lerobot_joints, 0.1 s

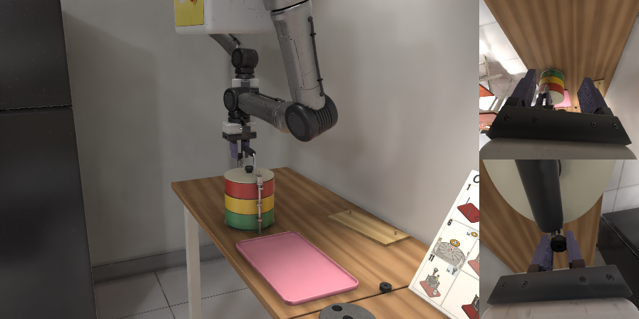R joints 19 1 -100 101 18 -97 13, 93 113 197, 0 0 -100, -100 0 0, 24. L joints 64 78 -122 138 43 -54 -38, 198 311 306, -5 -13 -99, 93 -37 0, 70. Torso joints 622. Base. Camera -415 -1140 562, 36 89 -27, 93 -38 -1
{"right_j1.pos": 18.6, "right_j2.pos": 0.6, "right_j3.pos": -99.9, "right_j4.pos": 100.7, "right_j5.pos": 18.5, "right_j6.pos": -96.6, "right_j7.pos": 12.7, "right_grip.pos": 26, "left_j1.pos": 64.1, "left_j2.pos": 77.6, "left_j3.pos": -122.4, "left_j4.pos": 138.3, "left_j5.pos": 43.2, "left_j6.pos": -54.1, "left_j7.pos": -37.9, "left_grip.pos": 74, "t1.pos": 622.0, "forward.pos": 0.0, "left.pos": 0.0, "turn_left.pos": 0.0}

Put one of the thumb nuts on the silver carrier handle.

{"right_j1.pos": 18.6, "right_j2.pos": 0.6, "right_j3.pos": -99.9, "right_j4.pos": 100.7, "right_j5.pos": 18.5, "right_j6.pos": -96.6, "right_j7.pos": 12.7, "right_grip.pos": 42, "left_j1.pos": 64.1, "left_j2.pos": 77.6, "left_j3.pos": -122.4, "left_j4.pos": 138.3, "left_j5.pos": 43.2, "left_j6.pos": -54.1, "left_j7.pos": -37.9, "left_grip.pos": 74, "t1.pos": 622.0, "forward.pos": 0.0, "left.pos": 0.0, "turn_left.pos": 0.0}
